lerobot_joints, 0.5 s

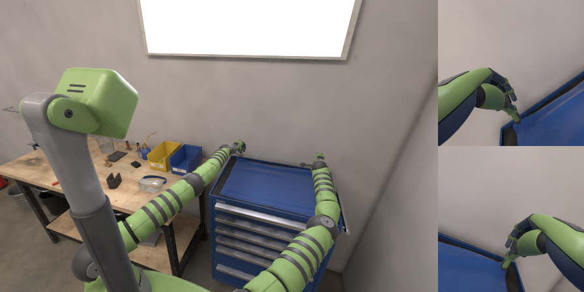R joints 35 79 82 40 -127 26 32, 997 -478 1055, 56 -10 -82, 81 -14 57, 30, tips 15 18 147, 23 63 144, 7 63 143. L joints -30 90 -78 34 -77 -15 134, 1009 -7 1053, 56 -10 -82, -81 15 -57, 29, tips 15 -19 147, 24 -64 143, 6 -63 144. Torso joints 523. Camera -174 -262 1761, 83 29 -48, 33 -94 -1
{"right_j1.pos": 34.7, "right_j2.pos": 79.0, "right_j3.pos": 81.6, "right_j4.pos": 40.1, "right_j5.pos": -126.7, "right_j6.pos": 26.1, "right_j7.pos": 31.8, "right_grip.pos": 25, "right_thumb_x.pos": 14.9, "right_thumb_y.pos": 18.5, "right_thumb_z.pos": 146.5, "right_index_x.pos": 23.0, "right_index_y.pos": 63.2, "right_index_z.pos": 143.6, "right_middle_x.pos": 6.5, "right_middle_y.pos": 63.3, "right_middle_z.pos": 143.4, "left_j1.pos": -30.3, "left_j2.pos": 89.8, "left_j3.pos": -77.9, "left_j4.pos": 34.2, "left_j5.pos": -76.6, "left_j6.pos": -14.9, "left_j7.pos": 133.6, "left_grip.pos": 25, "left_thumb_x.pos": 15.2, "left_thumb_y.pos": -19.1, "left_thumb_z.pos": 146.6, "left_index_x.pos": 23.6, "left_index_y.pos": -63.7, "left_index_z.pos": 143.4, "left_middle_x.pos": 6.3, "left_middle_y.pos": -63.3, "left_middle_z.pos": 143.7, "t1.pos": 522.9}

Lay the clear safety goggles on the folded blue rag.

{"right_j1.pos": 42.0, "right_j2.pos": 75.6, "right_j3.pos": 82.8, "right_j4.pos": 52.6, "right_j5.pos": -125.2, "right_j6.pos": 34.2, "right_j7.pos": 33.7, "right_grip.pos": 29, "right_thumb_x.pos": 14.9, "right_thumb_y.pos": 16.5, "right_thumb_z.pos": 146.5, "right_index_x.pos": 23.0, "right_index_y.pos": 65.6, "right_index_z.pos": 143.6, "right_middle_x.pos": 6.5, "right_middle_y.pos": 65.7, "right_middle_z.pos": 143.5, "left_j1.pos": -40.0, "left_j2.pos": 85.0, "left_j3.pos": -75.9, "left_j4.pos": 53.4, "left_j5.pos": -67.8, "left_j6.pos": -20.2, "left_j7.pos": 119.7, "left_grip.pos": 32, "left_thumb_x.pos": 15.2, "left_thumb_y.pos": -15.0, "left_thumb_z.pos": 146.6, "left_index_x.pos": 23.0, "left_index_y.pos": -66.8, "left_index_z.pos": 143.4, "left_middle_x.pos": 6.3, "left_middle_y.pos": -67.0, "left_middle_z.pos": 143.7, "t1.pos": 522.4}
